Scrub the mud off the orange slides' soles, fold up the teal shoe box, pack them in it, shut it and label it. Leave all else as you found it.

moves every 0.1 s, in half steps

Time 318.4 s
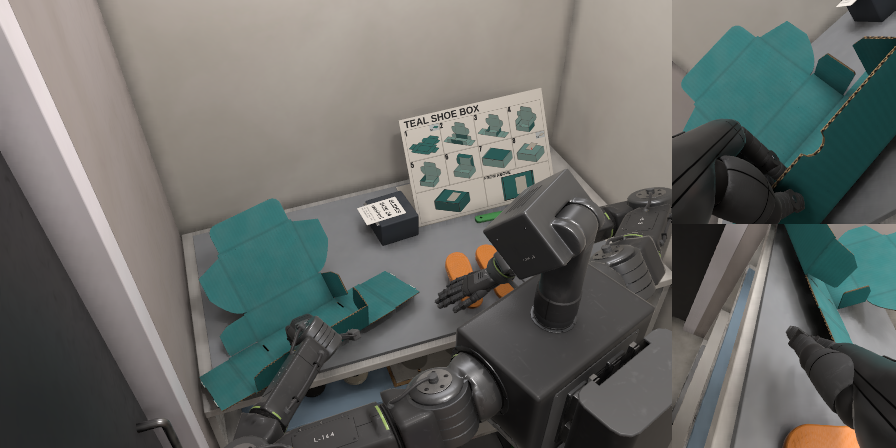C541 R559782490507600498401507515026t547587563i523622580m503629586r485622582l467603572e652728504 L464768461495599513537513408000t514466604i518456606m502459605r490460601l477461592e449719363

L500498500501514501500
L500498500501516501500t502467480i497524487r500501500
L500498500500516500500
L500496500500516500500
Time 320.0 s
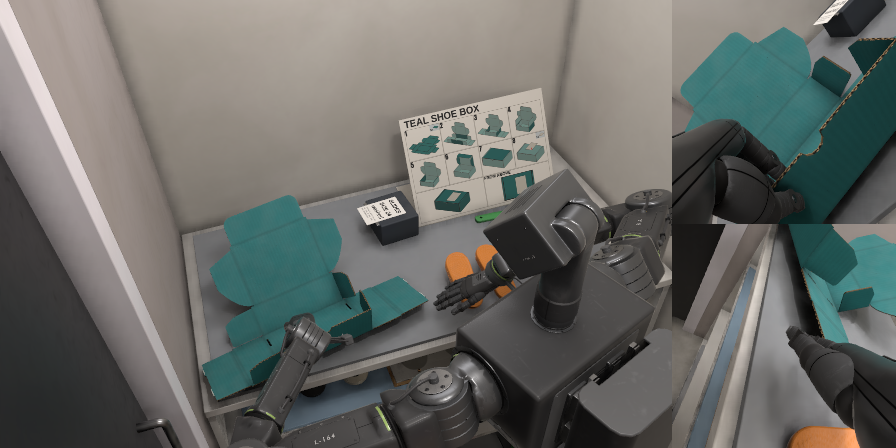C541 R558785490507600499401507515026t547587563i523622580m503629586r485622582l467603572e651730504 L463767462497599513523514404000t514466604i518456606m501459605r490460602l477461592e450718361

R483530502500498503500
R480530502500498503500
R473528503 Lt500467480m501509494
R466526504501502504500
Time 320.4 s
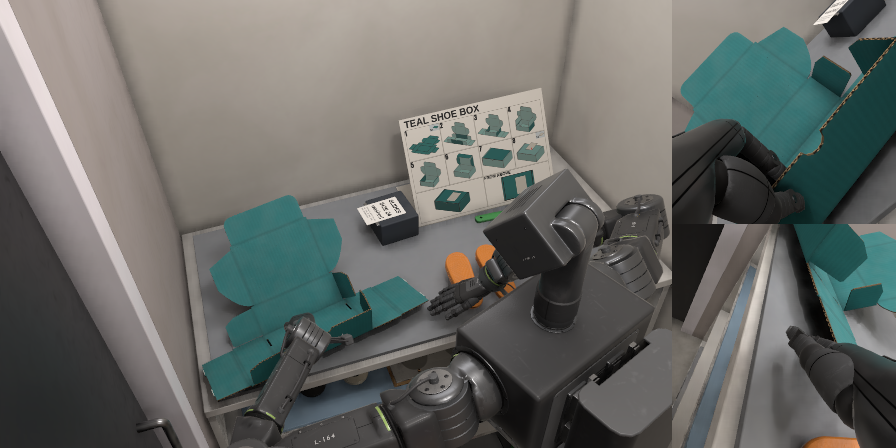C541 R554790491505600498401506514026t547587563i523622580m503629586r485622582l467603572e648733504 L463767462497599513523514404000t514466604i518456606m506459605r490460602l477461592e450718361

R457522504e458528514 Lm500508496
R455520504 Lm498506497
R457514504501502501500
R465510503 Lm498508496
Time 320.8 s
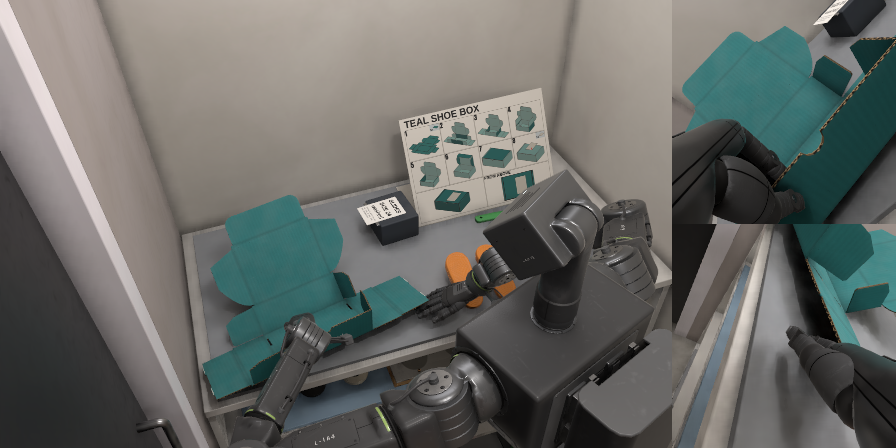C541 R546793492504600499401504515026t547587563i523622580m503629586r485622582l467603572e641738507 L463767462497599513523514404000t514466604i518456606m505458606r490460602l477461592e449718361

R477506502
Lt500468481m500509495
Lm501510494
hold
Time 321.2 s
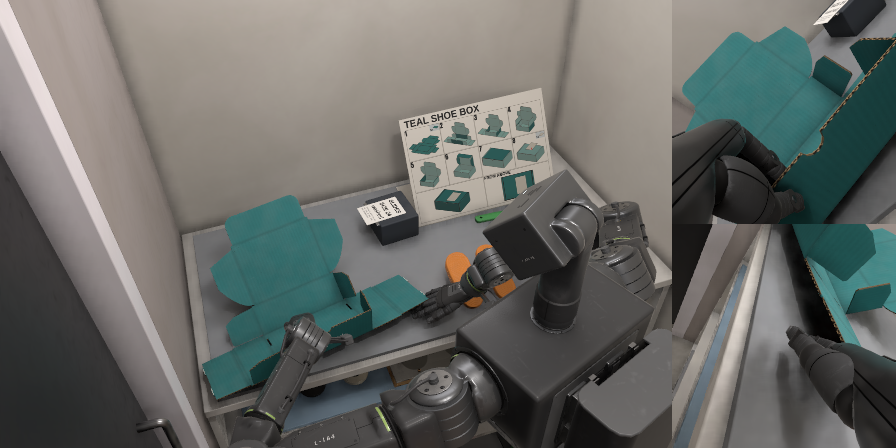C541 R544794492504600499401504516026t547587563i523622580m503629586r485622582l467603572e638740507 L463767462497599513523514404000t513466604i518456606m504458605r490460602l477461592e450718361

R501500499 Lm499509495
Lm501510494
L503502497
L504508496501502501500i497525487m503511493
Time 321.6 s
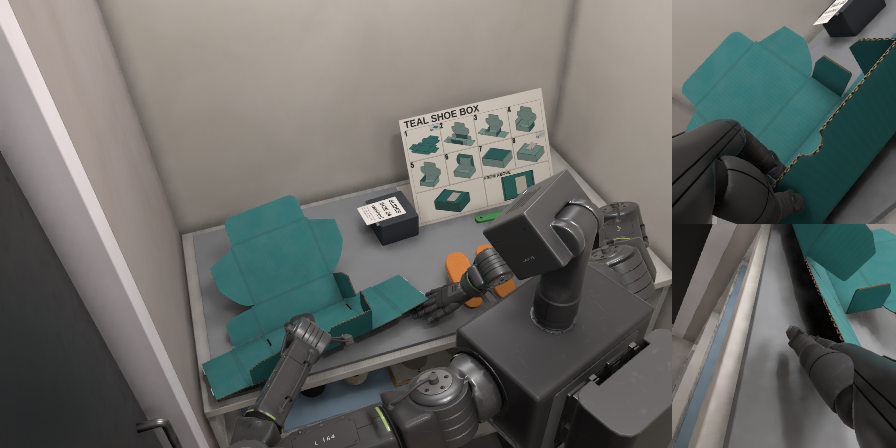C541 R544794492504600499401504516026t547587563i523622580m503629586r485622582l467603572e638740507 L464767462497599513523514404000t513466604i518456606m502459605r490460602l477461592e450718361

L507514493504502502500
L509520489
L509524486506500500500m501510495
L509526486506500500500
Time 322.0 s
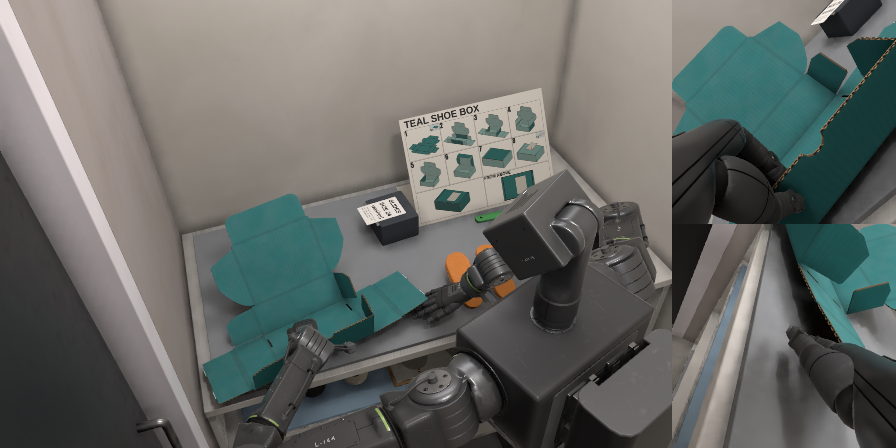C541 R544794492504600499401504516026t547587563i523622580m503628586r485622582l467603572e638740507 L465771460496599516523516404000t513466604i518456606m505458605r490460602l477461592e450719360

L509526489506500500500m500509495
L507526490504500502500m498507496r500503498
Rm500501499 L506526489504500502500
L505526490504500502500
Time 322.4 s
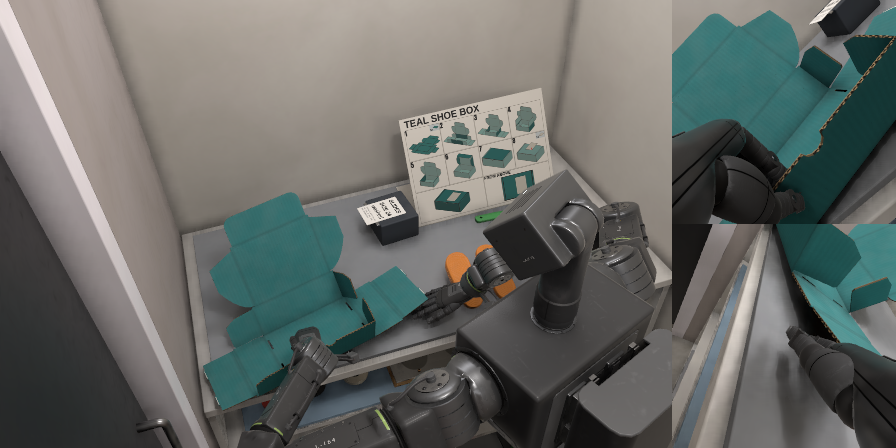C541 R544794492504600499401504516026t547587563i523622580m504629585r485622582l467603572e638740507 L465775459496598519523519405000t514466604i518456606m503459605r489461601l477461592e451720358

L505524490504502502500m501510494r501502500
L503520492
L505516493
L503512497m500509495
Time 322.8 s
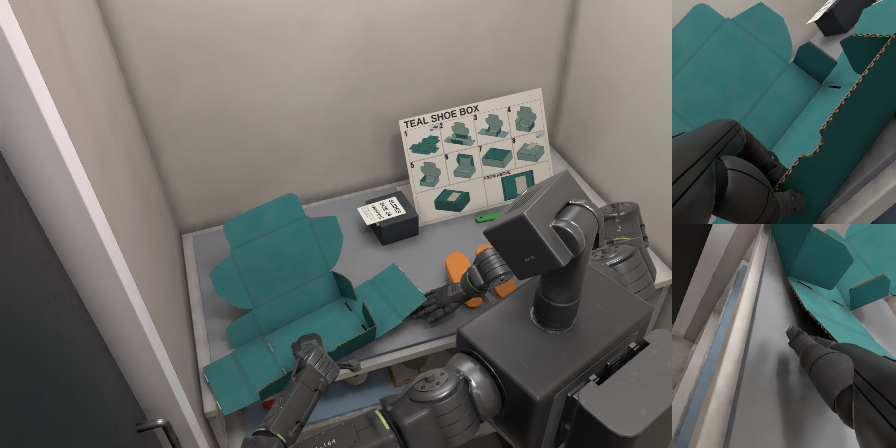C541 R544794492504600499401504515026t547587563i523622580m504629585r485622582l467603572e638740507 L466779458495598520522521405000t514467604i518456606m504459605r490462601l477461592e451721357

L501510499
L500506500497500500500m499508496r500502499
L500506503496500498500m497507496
Rm501500500 L497504506493500498500
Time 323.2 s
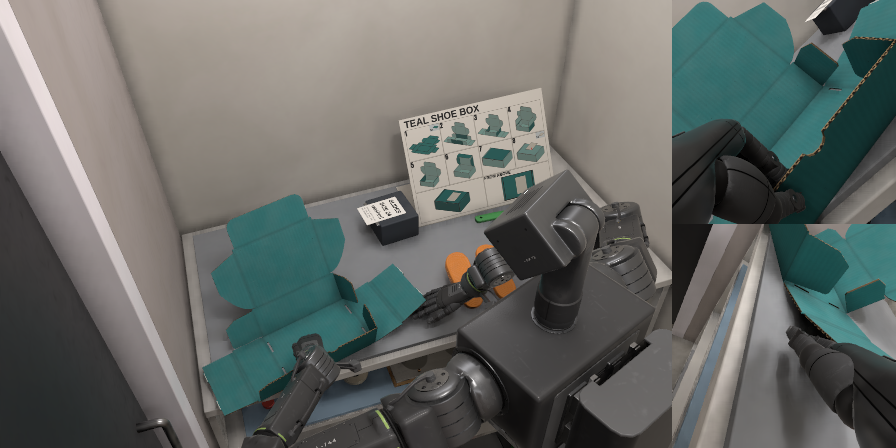C541 R544794492504600499401504516026t547587563i523622580m504629585r485622582l467603572e638740507 L466779458496598519522520405000t514467604i518456606m503459605r490462601l477461592e451721358

L495504510489500497500m500509495e492498524
L494502511486500497500
L492502512483500496500
L491502514483500496500
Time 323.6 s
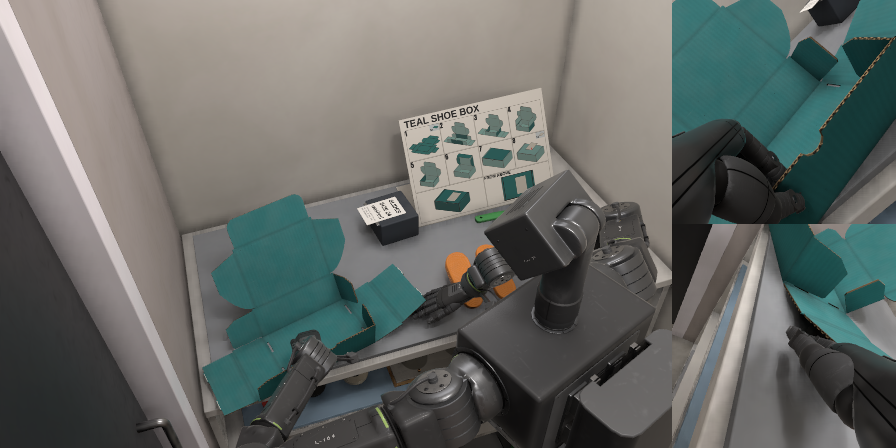C541 R544794492504600499401504516026t547587563i523622580m504629586r485622582l467603572e638740507 L465779460497599512523512403000t514467604i518456606m503459605r490462601l477461592e450721361

Rm499500500 L491502514483500496500
L494502511486500497500
L495502507490500498500
L498502504
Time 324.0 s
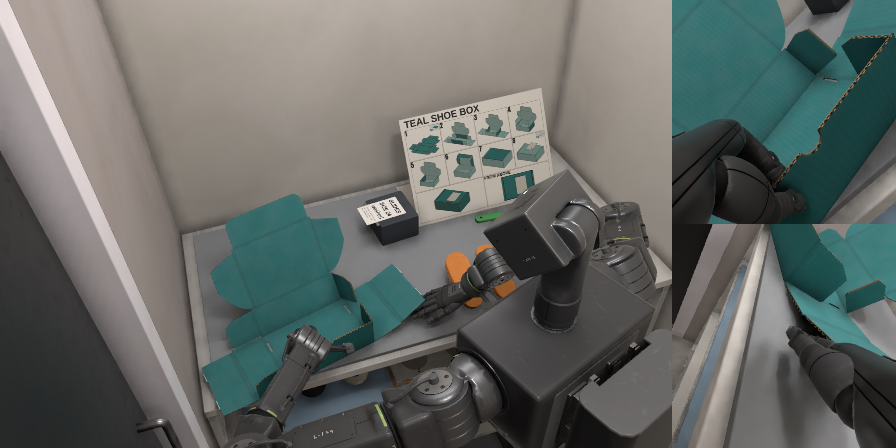C541 R544794492504600499401504516026t547587563i523622580m504628586r485622582l467603572e638740507 L464779462499600504523505403000t514467604i518456606m503459605r490462601l477461592e449721366

hold
Rm500501499
Lt498468481r501503499
hold
R500498500500500503500
R498494504m500501499 L500504500
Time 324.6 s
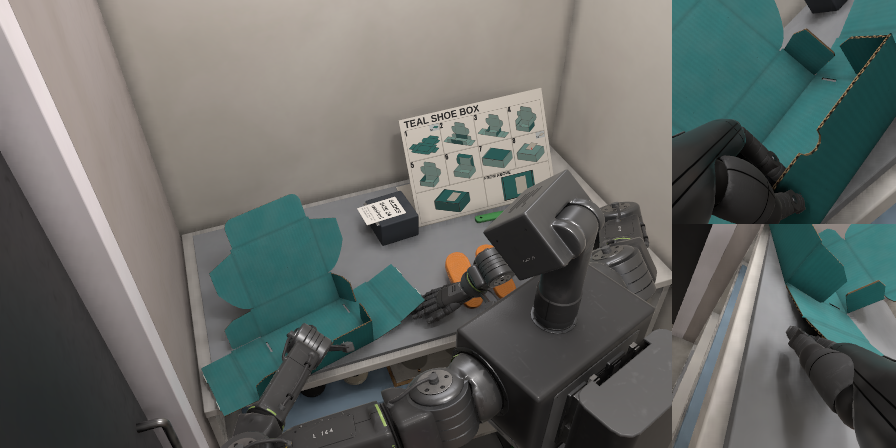C541 R544794492503600499401504516026t547587563i523622580m504629586r485622582l467603572e638740507 L464779462499600504523504403000t514467604i518457606m503460605r490463601l477461592e449721366

R498490510501498504500
R495484515501496507500m500501498 L500506500
R492478521502494509500m500501498
R491476522501492510500
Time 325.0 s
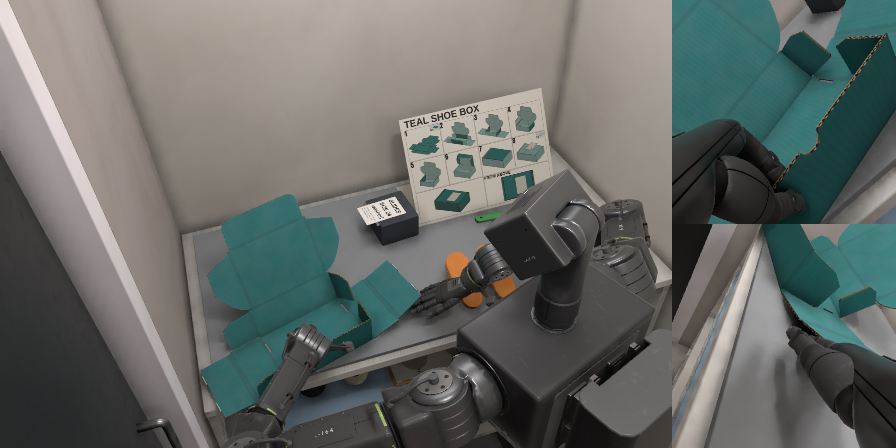C541 R543791495500600500401500513026t547587563i523622580m504629585r485622582l467603572e639738507 L464779462499600504523504403000t514467604i518456606m503460605r490463601l477461592e449721366

R491474522501492510500m499501499
R489474521501490510500
R491474519501490510500
R488474517501488510500
